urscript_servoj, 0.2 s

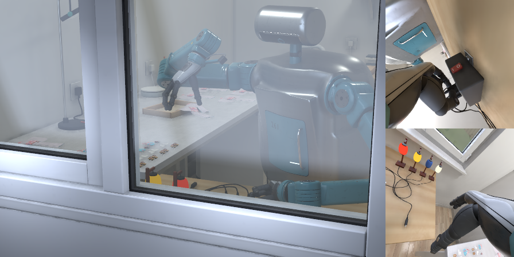R joints 98 50 -45 141 79 -115 78, 420 -202 259, 0 0 -100, 100 0 0, 96, tips 15 -12 123, 21 106 124, 4 106 125. L joints 20 56 -19 107 131 -63 -160, 461 186 60, 63 -71 -30, 74 68 -5, 3, tips 20 -33 107, 19 -57 109, 7 -45 62. Torso joints 180. Camera 1492 1546 703, -52 -82 -25, -84 54 -1
servoj([1.7136, 0.8756, -0.7925, 2.4571, 1.3803, -2.0111, 1.3542]) # right
rq_move(0) # right
set_thumb([0.015, -0.012, 0.123]) # right
set_index([0.021, 0.106, 0.124]) # right
set_middle([0.004, 0.106, 0.125]) # right
servoj([0.3558, 0.9811, -0.3266, 1.8657, 2.2846, -1.0925, -2.8001]) # left
rq_move(247) # left
set_thumb([0.020, -0.033, 0.107]) # left
set_index([0.019, -0.057, 0.109]) # left
set_middle([0.007, -0.045, 0.062]) # left
set_torso([0.180])

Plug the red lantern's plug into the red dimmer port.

servoj([1.7110, 0.8766, -0.7939, 2.4595, 1.3785, -2.0099, 1.3553]) # right
servoj([0.2890, 0.9722, -0.2296, 1.8962, 2.2645, -1.1309, -2.7662]) # left
rq_move(238) # left
set_thumb([0.020, -0.030, 0.107]) # left
set_index([0.018, -0.058, 0.108]) # left
